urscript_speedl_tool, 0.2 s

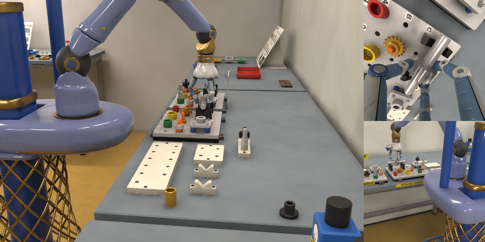R 87 371 1443, 0 100 0, 99 0 -14, 34, tips 0 -30 146, 18 12 147, -19 13 147. Base. Camera 446, 0 30 95, 100 1 0

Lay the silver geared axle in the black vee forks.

speedl(in_tool([0.001, 0.001, 0.008, 0.00, 0.00, 0.00]), a=5)
rq_move(220)
set_thumb([0.000, 0.000, 0.000])
set_index([0.000, 0.000, 0.000])
set_middle([0.000, 0.000, 0.000])
set_base([0.000, 0.000, 0.00])
